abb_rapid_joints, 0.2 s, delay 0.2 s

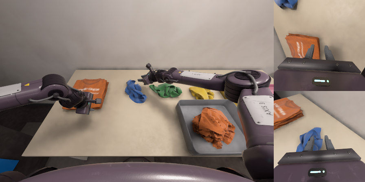R joints 86 28 -115 71 -9 4 -95, 708 -31 146, 55 58 -60, 78 -62 12, 36. L joints 108 71 -120 128 -63 -22 48, 443 269 164, 38 0 -93, -92 8 -38, 35. Torso joints 770. Base. Head 0 50. Camera 133 1 682, 64 0 -77, 0 -100 0
T_ROB_R: MoveAbsJ [85.6,27.9,-115.4,70.9,-9.3,3.9,-95.2], vmax, fine, tool0;
T_ROB_R: g_MoveTo 36.1;
T_ROB_L: MoveAbsJ [107.6,70.6,-119.8,127.9,-62.9,-21.8,47.7], vmax, fine, tool0;
T_ROB_L: g_MoveTo 35.4;
Set_torso [770.4];
Set_base [0.0,0.0,0.0];
Set_head [0.1,50.1];

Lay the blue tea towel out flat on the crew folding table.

T_ROB_R: MoveAbsJ [86.6,28.5,-115.1,71.9,-10.0,3.8,-95.0], vmax, fine, tool0;
T_ROB_L: MoveAbsJ [108.4,70.8,-118.9,128.4,-64.3,-20.9,48.4], vmax, fine, tool0;
Set_torso [737.0];
Set_base [-0.1,-0.1,0.0];
